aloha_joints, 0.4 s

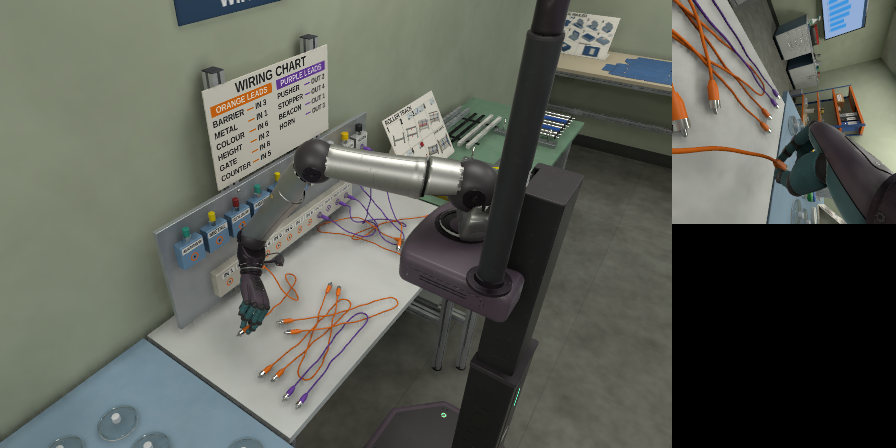R joints -28 84 -12 62 -113 -75 -13, 479 341 81, 9 57 -81, -96 28 9, 2, tips 13 35 124, 16 59 125, 6 44 64, -10 41 57, -22 41 52. Torso joints 931. Base. Camera -252 930 1055, 49 -66 -58, -81 -59 0
[-0.488, 1.465, -0.204, 1.077, -1.976, -1.309, -0.234, 0.02, 0.013, 0.035, 0.124, 0.016, 0.059, 0.125, 0.006, 0.044, 0.064, -0.010, 0.041, 0.057, -0.022, 0.041, 0.052, 0.931, 0.000, 0.000, 0.000]

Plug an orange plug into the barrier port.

[-0.433, 1.135, -0.075, 1.602, -1.530, -0.946, -0.275, 0.00, 0.016, 0.049, 0.120, 0.018, 0.045, 0.120, 0.006, 0.045, 0.063, -0.010, 0.041, 0.056, -0.022, 0.041, 0.051, 0.932, 0.000, 0.000, 0.000]
